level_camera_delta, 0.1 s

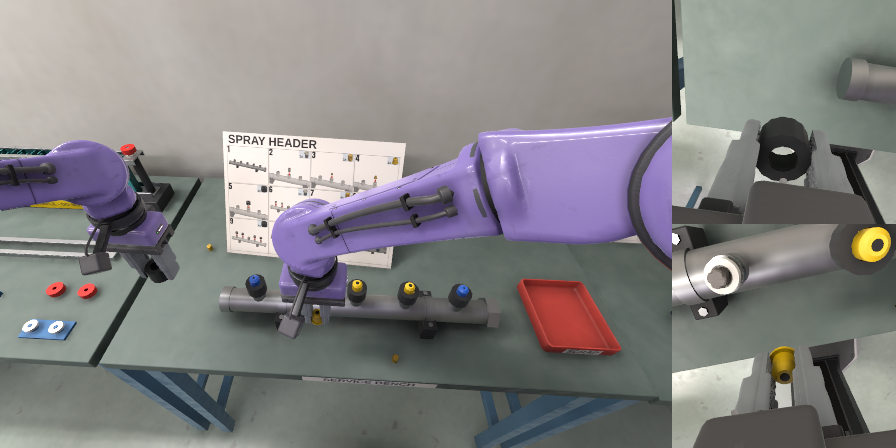R -32 491 258, 0 100 1, 100 0 -8, 18. L -313 445 320, 0 100 0, 100 0 -8, 37. Base. Head 5 46. Camera 628, 0 72 69, 100 0 0

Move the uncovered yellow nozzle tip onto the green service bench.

R508554481499500500482 L500500500500500500490 B500500500
